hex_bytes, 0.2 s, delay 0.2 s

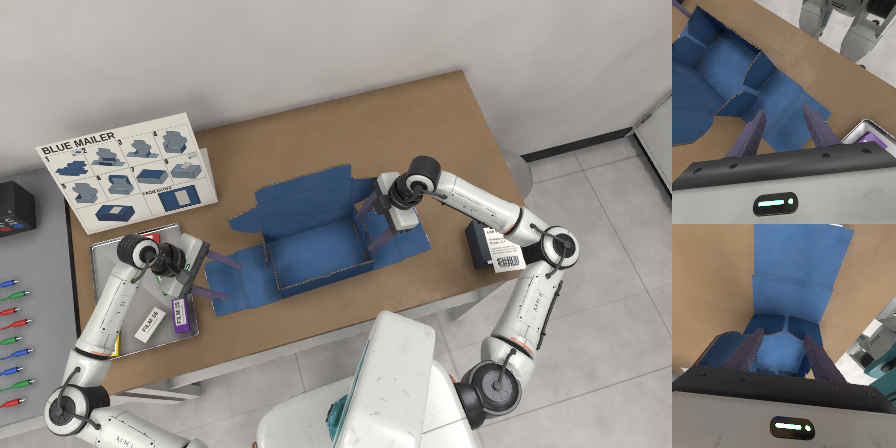R 87 1096 417, -36 93 -10, 31 2 -95, 75. L -243 1121 295, 52 85 0, -38 23 -90, 68. Base. Camera 1181, 1 93 37, 100 -1 0

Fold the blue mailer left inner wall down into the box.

8008008008008008006597B484F7FD6DF6D1A88775800800800
